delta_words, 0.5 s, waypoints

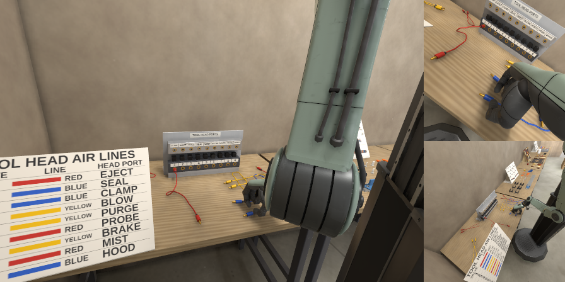R 180 470 593, -14 99 -7, -42 1 91, 9, tips 22 36 129, 23 76 130, 8 53 89, -13 49 80. Base. Camera 491, 2 32 95, 100 -6 0

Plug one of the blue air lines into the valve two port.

R left 3 down 24 near 1 tipaway 0t500500499i500500500m500500500r500500500 B500500500
